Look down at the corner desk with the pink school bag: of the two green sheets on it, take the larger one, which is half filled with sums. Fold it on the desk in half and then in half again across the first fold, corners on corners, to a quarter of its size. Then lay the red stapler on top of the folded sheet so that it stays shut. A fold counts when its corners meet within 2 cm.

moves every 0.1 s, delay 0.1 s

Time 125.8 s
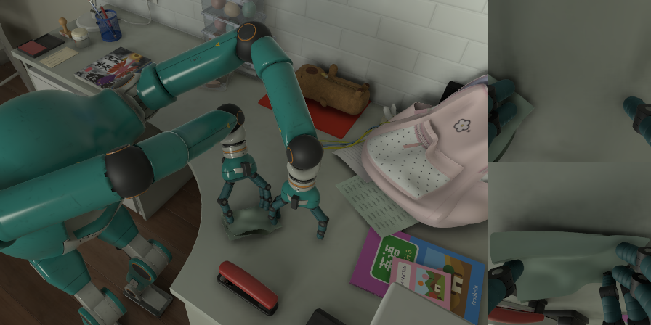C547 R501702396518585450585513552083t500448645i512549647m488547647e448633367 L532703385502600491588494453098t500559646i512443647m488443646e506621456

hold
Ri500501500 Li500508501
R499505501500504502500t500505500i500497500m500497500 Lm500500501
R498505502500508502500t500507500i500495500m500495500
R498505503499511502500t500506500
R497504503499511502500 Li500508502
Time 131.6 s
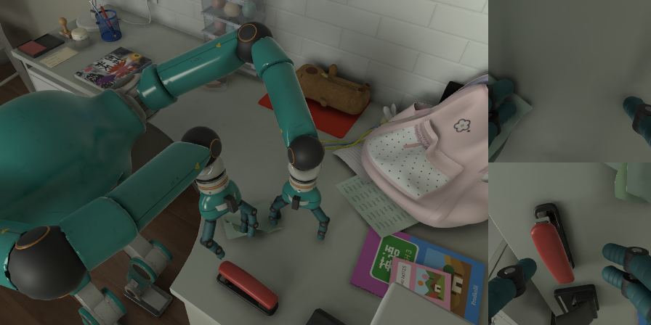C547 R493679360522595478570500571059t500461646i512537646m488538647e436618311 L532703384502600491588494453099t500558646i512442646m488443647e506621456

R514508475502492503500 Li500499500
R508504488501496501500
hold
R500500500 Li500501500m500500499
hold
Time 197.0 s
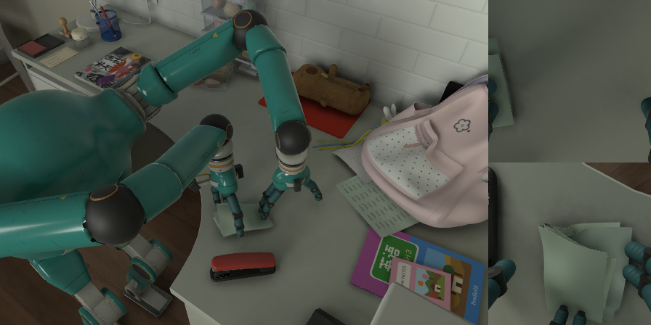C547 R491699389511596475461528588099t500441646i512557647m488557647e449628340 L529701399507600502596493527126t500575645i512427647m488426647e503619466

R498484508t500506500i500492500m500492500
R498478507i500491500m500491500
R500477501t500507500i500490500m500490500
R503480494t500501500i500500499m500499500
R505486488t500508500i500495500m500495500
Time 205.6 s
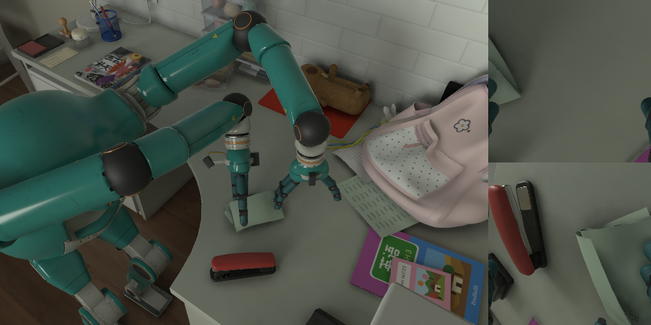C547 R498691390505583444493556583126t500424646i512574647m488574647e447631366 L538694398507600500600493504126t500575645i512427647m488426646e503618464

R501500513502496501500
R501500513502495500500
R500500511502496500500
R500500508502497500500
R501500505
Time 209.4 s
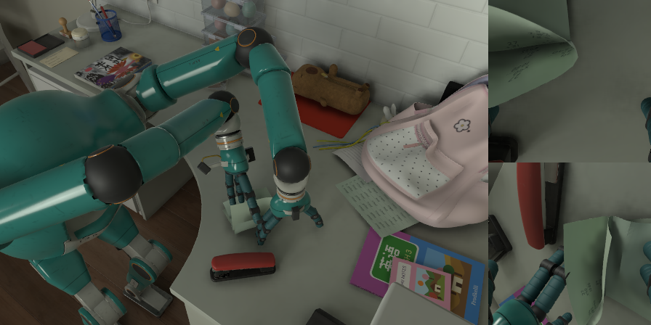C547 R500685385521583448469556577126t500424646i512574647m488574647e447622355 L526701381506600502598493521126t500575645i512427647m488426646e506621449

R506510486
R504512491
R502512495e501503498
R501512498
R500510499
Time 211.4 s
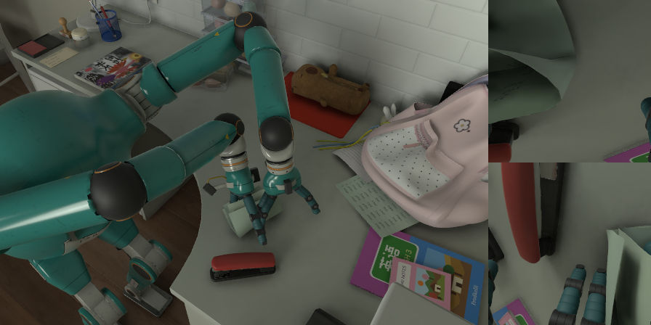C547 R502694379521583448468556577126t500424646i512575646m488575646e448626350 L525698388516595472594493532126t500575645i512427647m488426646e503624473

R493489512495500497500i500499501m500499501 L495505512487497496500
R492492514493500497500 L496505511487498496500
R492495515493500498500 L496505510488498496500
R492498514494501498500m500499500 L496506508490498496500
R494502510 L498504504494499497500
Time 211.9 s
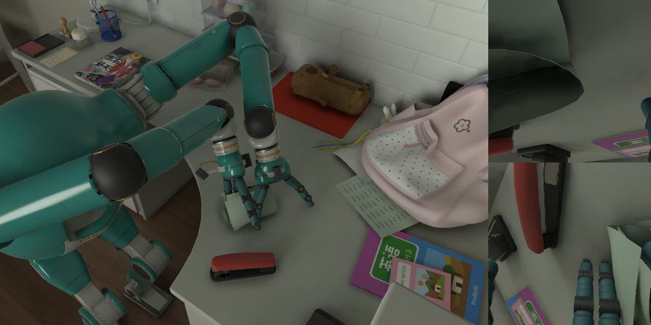C547 R499690385525577441470564571126t500424646i512574647m488575647e447624358 L523700393525585453592494539126t500575645i512427647m488426646e497633492

R497505505499500499500 L499503502
hold
hold
R500500501
hold
hold
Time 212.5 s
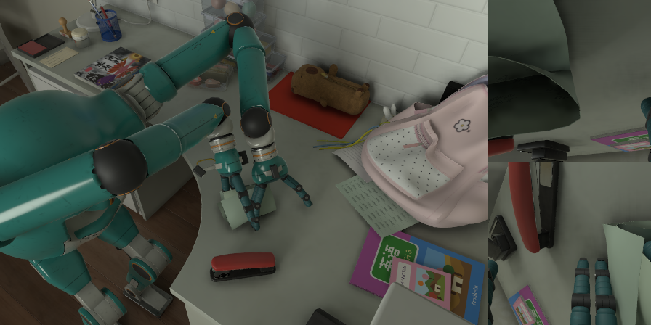C547 R497690388526574438472567569126t500424646i512574647m488574647e447625362 L522702394527582449592494540126t500575645i512427647m488426646e496635495

R499503501e500500503
R499506502e500501505 Li500499499
R500507502 L501499500503499501500
R500506501 L501499499506499503500
R500504500 L500499498508500504500
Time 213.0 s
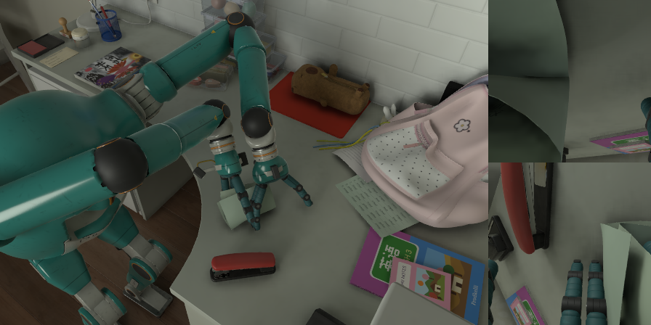C547 R497693388525574438472567569126t500424646i512574647m488574647e447625363 L523701394527583452591494540126t500575645i512426646m488426646e496634494

R499504500 L500499499509501504500
R500504499i500501499 L500499500510500504500
L500499501511500504500
Ri500503499 L499500501511500504500
Ri500503499m500502499 L499501502511500504500
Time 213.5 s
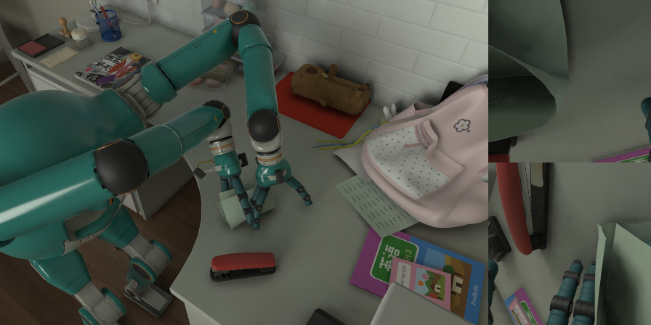C547 R497693389525575439472566570126t500424646i512572647m488573647e447626363 L522701394521592466592494539126t500575645i512426646m488426646e500629485

L499501503510500504500
Rm500503499 L499501503508500504500e504497488
Ri500503499 L500500502505500502500
Ri500504498
L500500500
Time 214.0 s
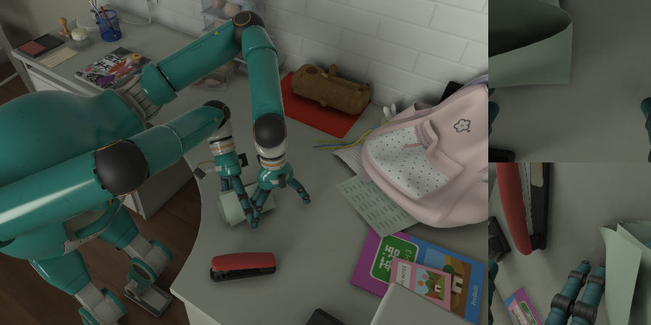C547 R497693389525575439472566570126t500424646i512573647m488573647e447626362 L522702396514597482592493538126t500575645i512425646m488426646e502626478

Rm500503499
hold
Ri500504499
Rm500503499 L500499500499500500500
L500496500497500499500
L500494500496500498500
Ri500504498 L500494500496500498500
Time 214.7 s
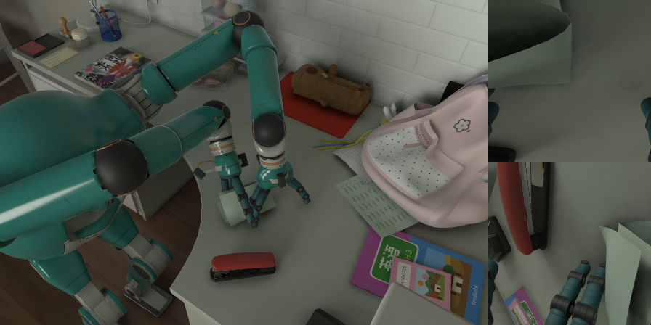C547 R497693388525575439472566570126t500424646i512573647m488574647e447626362 L521701396515597480592494538126t500575645i512426646m488426646e501626479

Rm500503498 L499496502496500499500
Ri500505498 L499498504495500499500
L499499505496500498500
L497501506497500499500
Rm500503499 L498501505
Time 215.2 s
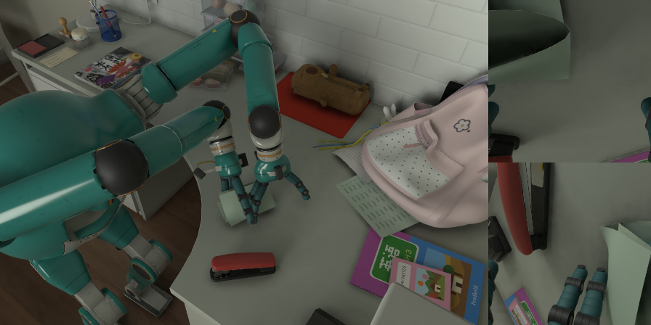C547 R497693388525575439472566570126t500424646i512573647m488574646e447626362 L521699397518594472592494539126t500575645i512425646m488426646e499629486

hold
Li500500501
Rm500502500
hold
Li500501500
hold
L501501501
Ri500505497
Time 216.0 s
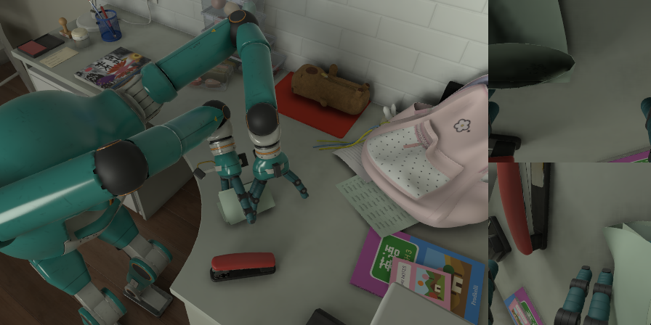C547 R497693388525575439472566570126t500424646i512574647m488574647e447626362 L520699398518594471592494539126t500575645i512426647m488426646e498630488

Rm500502499 L501501500
hold
Ri500505498m500502499
L501500500501500500500
Ri500504499 L501498497503500501500
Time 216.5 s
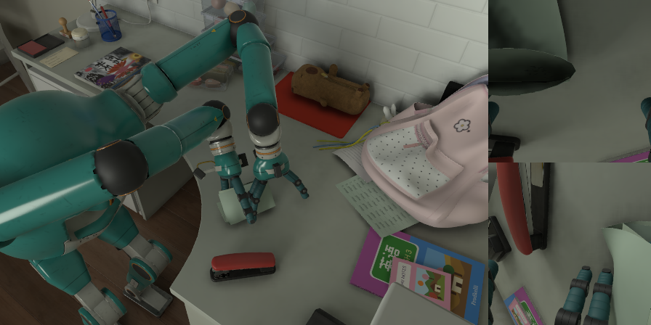C547 R497693388525575439472566570126t500424646i512575646m488574647e447626362 L520699398518594471592494539126t500575645i512426646m488426646e499630488

L502496494505500502500
L502496492507501502500
L502496493507501502500
L502497495505500502500
Ri500503499m500501499 L502498497503500502500
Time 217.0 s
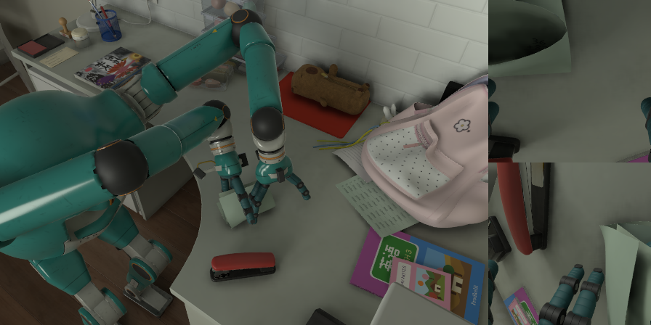C547 R497693388525575439472566570126t500424646i512575646m488574647e447626362 L521697396515597480592493538126t500575645i512426647m488426646e501625480

L501499498502500501500
L500500499
hold
hold
Rm500501500
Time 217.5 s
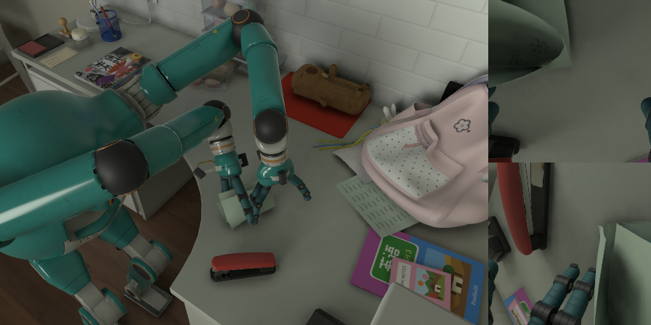C547 R497693389525575439472566570126t500424646i512574647m488574646e447626362 L521697395514598483592494538126t500575645i512426647m488426646e502624477

hold
L500501503501500500500
L499502506502500501500
L498502507502500501500
L497502507502500501500
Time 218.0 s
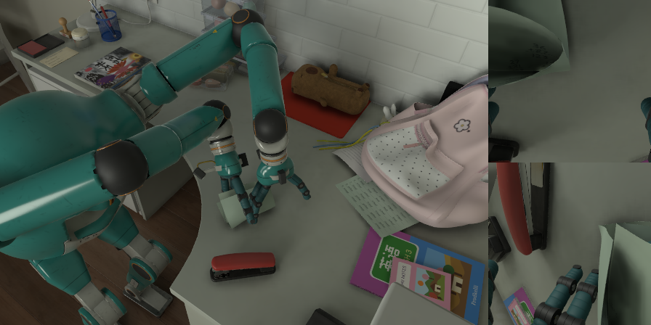C547 R497693389525575439472566570126t500424646i512574647m488574646e447626362 L521697396513598484592494538126t500575645i512426647m488426646e501624477

L497502507503500501500
Rm500501500 L498503506
Rm500500501 L498505506
Rm500500501 L498506506
Rm500499500 L498506504
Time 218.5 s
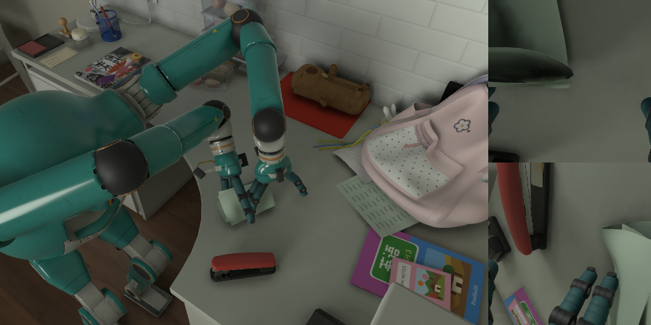C547 R497693389525575439472566570126t500424646i512574647m488575647e447626362 L519699400512598487592493538126t500575645i512426646m488426646e501625479

Rm500500499 L499506502501500500500
L500504501
hold
hold
L500503500
L500505499
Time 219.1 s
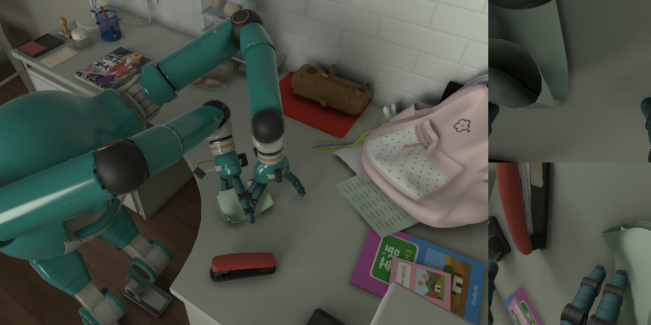C547 R497693389525575439472566570126t500424646i512574647m488574646e447626362 L519700401512599488592494538126t500575645i512425646m488426646e501625480

L500505498
L500505498
L500506498i500501501
hold
L501504499
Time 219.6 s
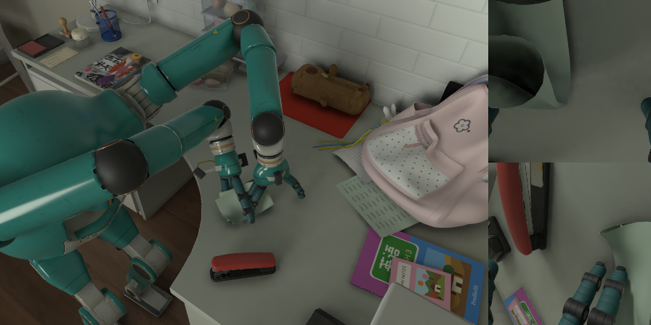C547 R497693389525575439472566570126t500424646i512574647m488574646e447626362 L519702400511599488593494537126t500575645i512426646m488426646e501625479

L501504500
Ri500503498m500499501
Li500502501
hold
L500503500
Li500503501
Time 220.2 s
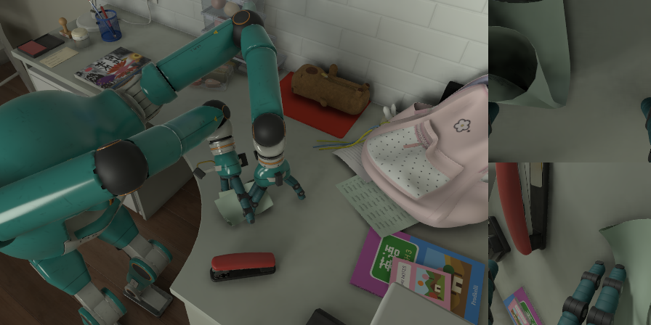C547 R497693389525576440472566570126t500424646i512574646m488574647e447626362 L519702400511599488593495538126t500575645i512425647m488426646e501625478

Ri500503499 L500500500
L501496499
L502493496501500499500
L503491493502500500500
Ri500502500 L503491490i500499499
L503491488502500500500e504497486
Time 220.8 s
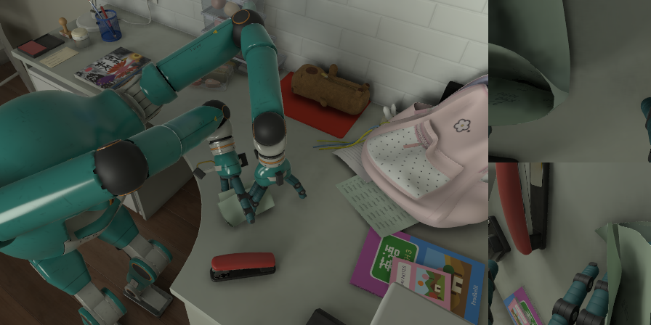C547 R497693389525575439472566570126t500424646i512574646m488574647e447626362 L519699398511599489592494538126t500575645i512428647m488426646e502624476

L501493486503500501500e504495482
L498497485502500501500i500499500
Rm500500499 L495499487
L493501491
L493502495
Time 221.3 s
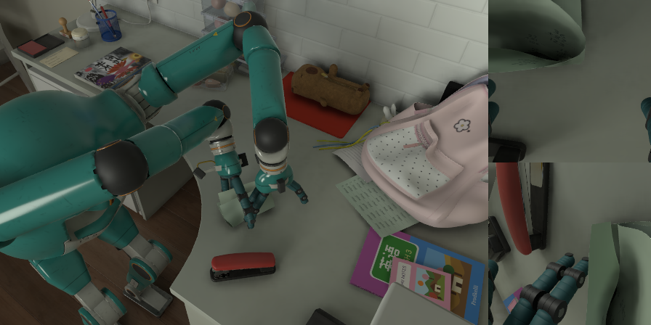C547 R497693389525576440472565570126t500424646i512574647m488573647e447626362 L519697392510599493593493537126t500575645i512426646m488426646e503621468

Rm500501500 L494503498
hold
hold
Ri500502499 L500500500
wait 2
L500501502
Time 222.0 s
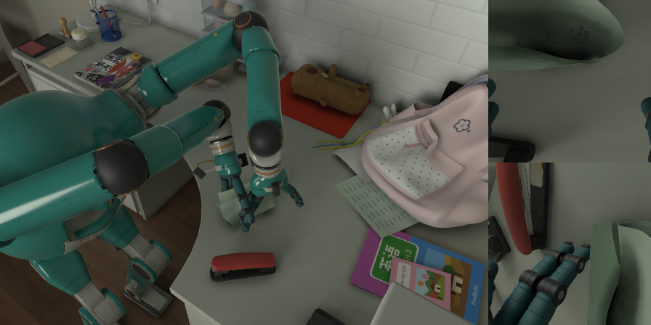C547 R497693389525576439472566570126t500424646i512574647m488574647e447626362 L516697390510599492593493537126t500575645i512426647m488426646e503620466

L499501505
L497501507501500500500
L496502508502500501500
L497502509
L497503509
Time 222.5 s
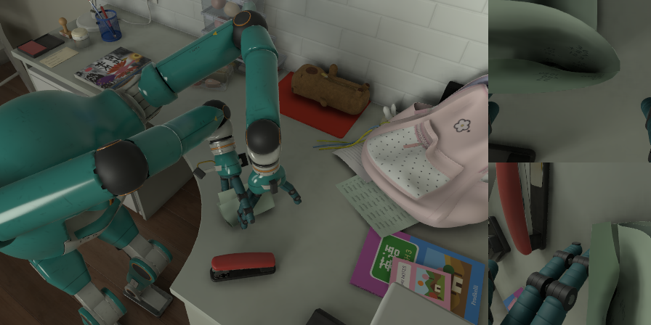C547 R497693389525576439472566570126t500424646i512574647m488574647e447626362 L515698393510599493593493537126t500575645i512426647m488426646e503621469

L497505508501500500500
L497507506502500501500
Ri500502499 L498507504
L499505502
L500503501
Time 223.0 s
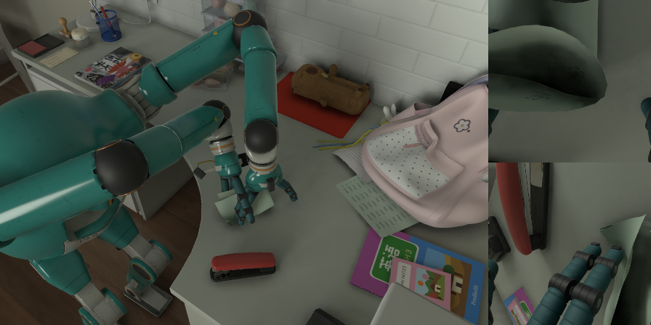C547 R497693389525576439472566570126t500424646i512574647m488574647e447626362 L513700397509600496593494537126t500575645i512426647m488426646e503622471

hold
Ri500501499
hold
R500503499
L501502500499500499500i500501500
Ri500502500 L501504499497500498500
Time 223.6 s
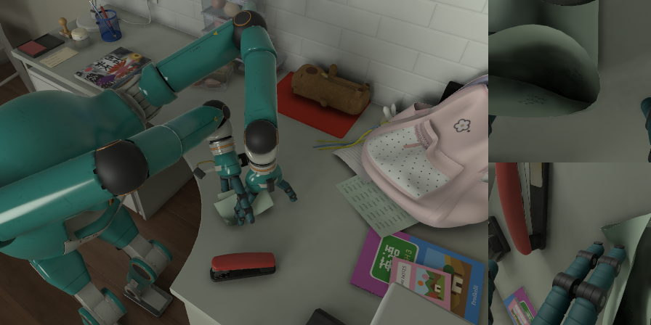C547 R497693389525575439472566570126t500424646i512574646m488574647e447626362 L513701397509600496593494537126t500575645i512425647m488426646e503622471

L501505498
L501505498
Li500502501
hold
L501502500
L501502500500500499500
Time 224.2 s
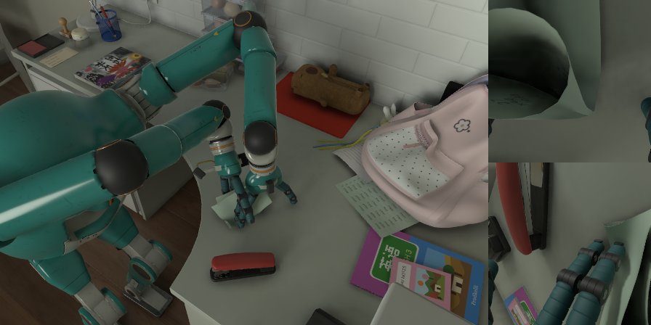C547 R497693389525575439472566570126t500424646i512574647m488574647e447626362 L513703396509599493593494537126t500575645i512425646m488426646e503623472

Li500503501
hold
Rm500501500
L501498500
L501495499i500504502
L502491496500500500500
L502489493499500501500i500501501
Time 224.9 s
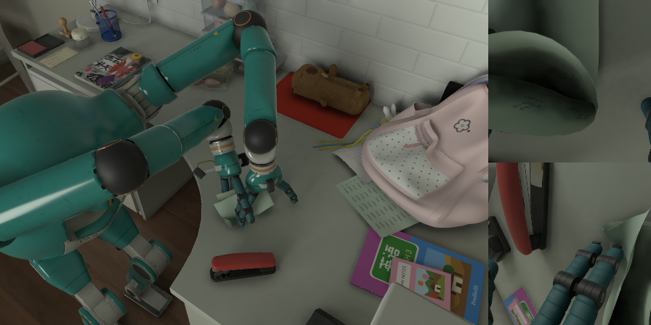C547 R497693389525575439472566570126t500424646i512574647m488574647e447626362 L514702396510599493593494537126t500575645i512427647m488426646e503622472

Rm500501499 L503493490i500499499
L504497488500500502500i500498499
L504499489
L503500493
L501500496499501500500
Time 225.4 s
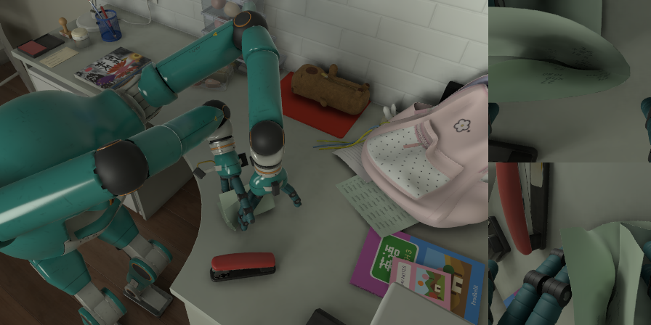C547 R497693389525575439472566570126t500424646i512574647m488574646e447626363 L515698391507599492593496537126t500575645i512427647m488426646e503620468

hold
hold
hold
R498503498500500496500 L503500497
R496502497501500492500 L504500493
R495502496502500490500 L503501488e503500488
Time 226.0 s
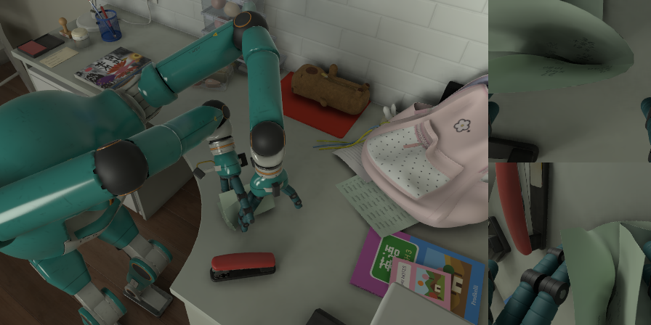C547 R497693389526575440473566570126t500424646i512574647m488574646e447625362 L516698390507599491593497536126t500575645i512426647m488426646e503620466

R495502497502500490500 L501502486e504501486
R497503498501500494500 L498505490
L495508495
R501503499499500499500 L495506502
L495502507
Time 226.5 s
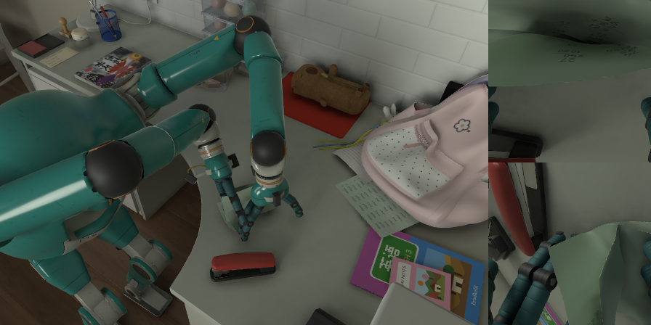C547 R495693388535574443481565573126t500424646i512574647m488574646e446621357 L515700385507599491593497536126t500575645i512427647m488426646e504620461

L496500510
Ri500503499 L496500511
L496501510
L496502510
L497503509
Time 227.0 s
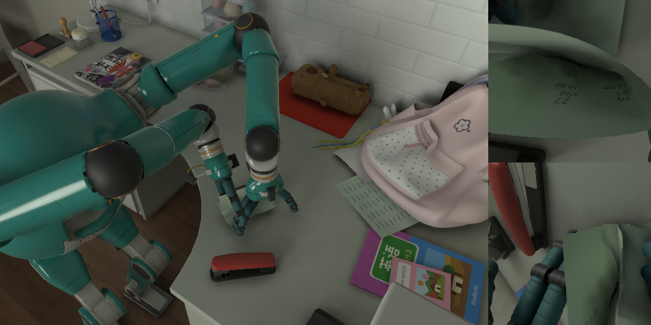C547 R495693388536574443481565574126t500424646i512574647m488574646e446621357 L513700389507599491593497537126t500575645i512426646m488426646e504621466

L498504507
hold
hold
hold
L499501502
L499502505
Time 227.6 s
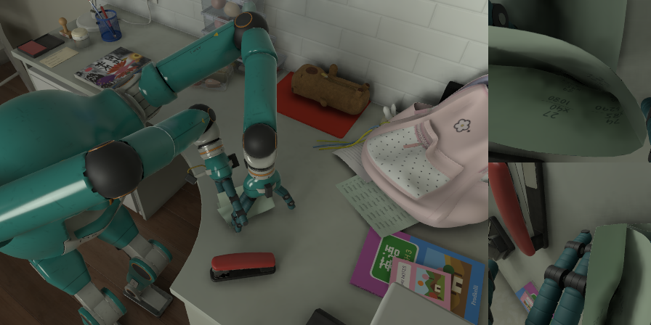C547 R495693388536574443481565574126t500424646i512574647m488574646e446621357 L512702392507599491593497537126t500575645i512425646m488426646e503622469

Ri500503498 L499502505
L499503503
L499504501
L500505500
hold
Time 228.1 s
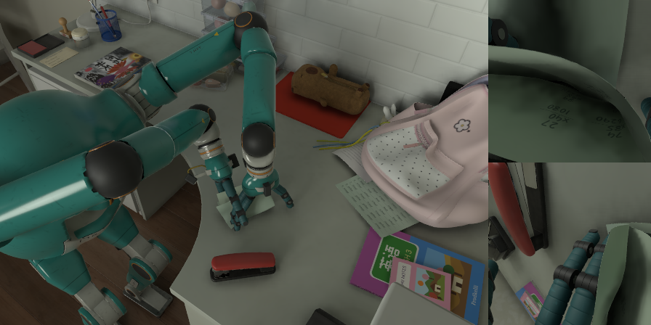C547 R495693388536574443481565573126t500424646i512574646m488574646e446621357 L511703394507599491593497537126t500575645i512426646m488426646e503622470

hold
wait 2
R501502499i500503500 Li500501501
R501502498
R501502496
R501502495
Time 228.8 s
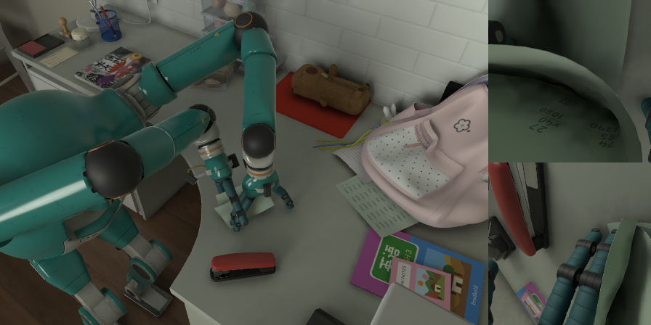C547 R495693388536574443481565573126t500424646i512575646m488574646e446621357 L511703394507599491593497537126t500575645i512425647m488426646e503622470

R501503494
R501503493i500499500
R501503493 Li500502500
Ri500495502
Ri500493503m500500501
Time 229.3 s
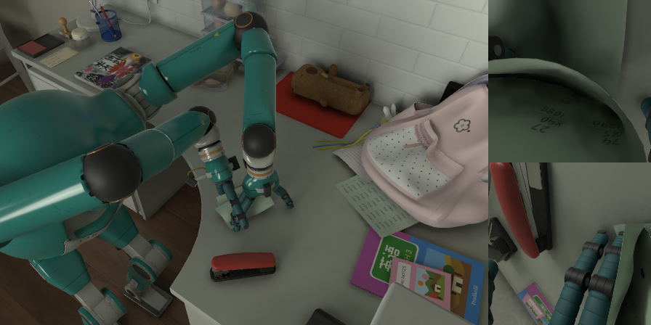C547 R495692385536575444481564574126t500424646i512580644m488574646e446621355 L511703394506599491593497537126t500575645i512426647m488426646e503622470

Ri500492503
Ri500491504
R501503497i500490504m500499500 Li500502501
Ri500490504
Ri500490504
Ri500490504
Ri500490503
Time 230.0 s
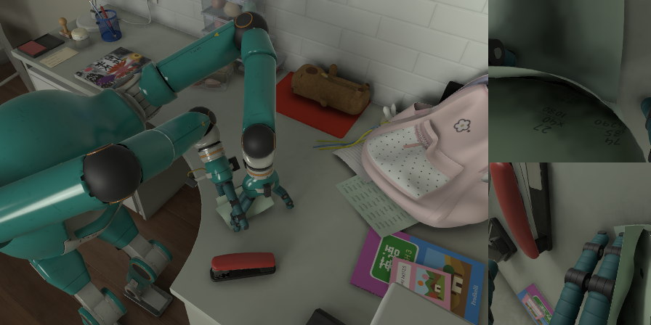C547 R495693385536575444481564574126t500424646i512576646m488574647e446621355 L511703394507599491593497537126t500575645i512426646m488426646e503622470

Li500502501
hold
Ri500496501
Ri500497501m500498501
Ri500498501
Li500503502
Ri500499501 L500499500
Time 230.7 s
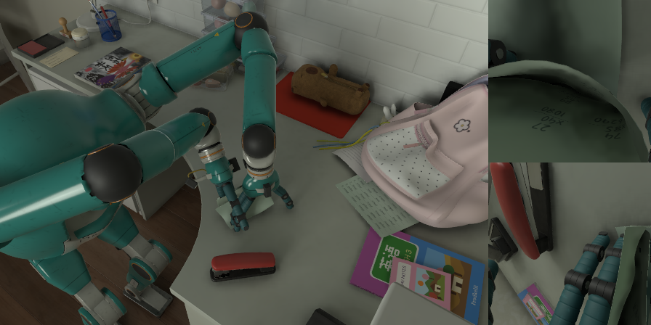C547 R495693385536574443481565573126t500425646i512571647m488575646e446621355 L511703394507599491593497537126t500575645i512426646m488426646e503622470

L500497500
Ri500500501m500498501 L501495499
Ri500501500 L502493497
Ri500502499 L504492494500500500500i500501500
L507492491i500500499
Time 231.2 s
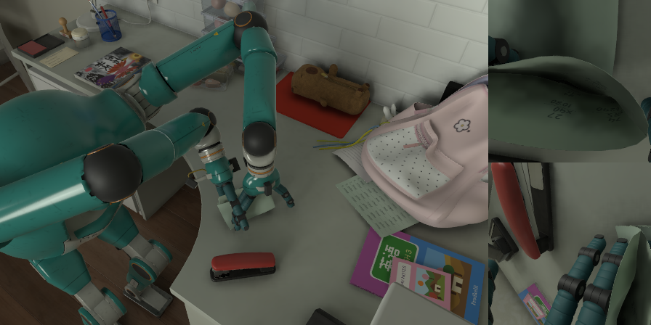C547 R495693385536574443481566573126t500425646i512571648m488574647e446621355 L511701394507599491593497537126t500575645i512428648m488426646e503622470

Ri500503499 L509492489i500498499
Ri500503499m500501500 L509493489
L509496491i500498499
Ri500504498 L506499495
L503500498
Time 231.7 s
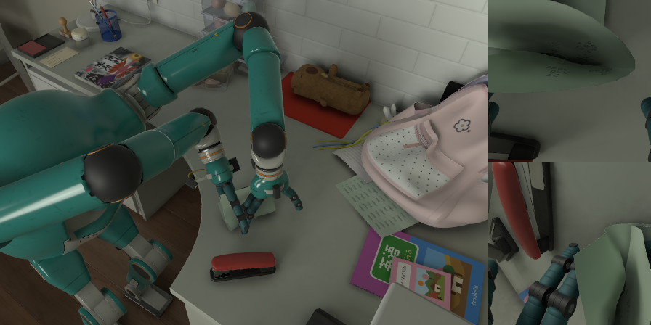C547 R495693385536574443481566573126t500425646i512572648m488574647e446621355 L515698388507599491593497537126t500575645i512426647m488426646e503620465

Ri500505498
Ri500505498
hold
R500502500i500505498 L505499500501500500500
Ri500506498 L512497499502500500500
R501503500499500503500 L519496500504500499500
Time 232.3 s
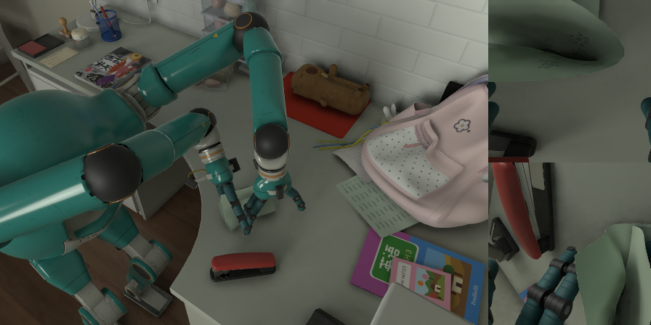C547 R495693384536574443481566573126t500425646i512572647m488574647e446621355 L518697388507599492593497537126t500575645i512426647m488426646e504620464

R504503501497500506500i500506497 L526495503506500499500e503503491
R505504502496500509500i500506497 L527495509506500499500e502503494
R505504503495500510500i500507497 L523497517506500500500e501502500
R503504502496499507500m500499499 L514498518504500500500
Rm500500499 L503501516
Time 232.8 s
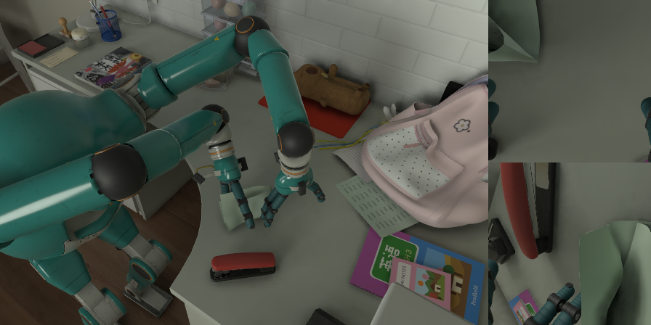C547 R497693385527575440474566570126t500425646i512573647m488574647e447625359 L529695392507600501593493536126t500575645i512426647m488426646e504620461

L496502515
L494503514
L494505513
L495507511
Ri500507497 L496507509
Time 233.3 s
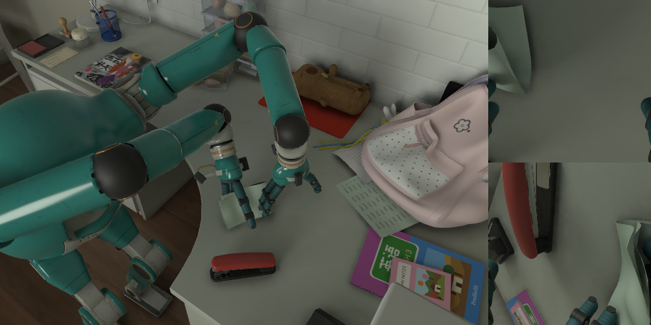C547 R497693385525575439472566570126t500425646i512573647m488574646e447625360 L528697401508600503593492536126t500575645i512426647m488426646e503622468

L497508507
L499506504
L500504502
hold
hold
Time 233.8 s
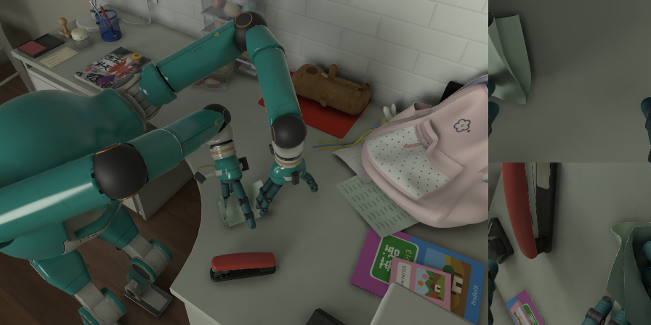C547 R497693385525575439472566570126t500425646i512573647m488574646e447625359 L527699403507600503593492536126t500575645i512426646m488426646e503623471

Rm500499501
L500503502i500501501
L499505503
L499507503
Ri500508497 L499508503
L499507502
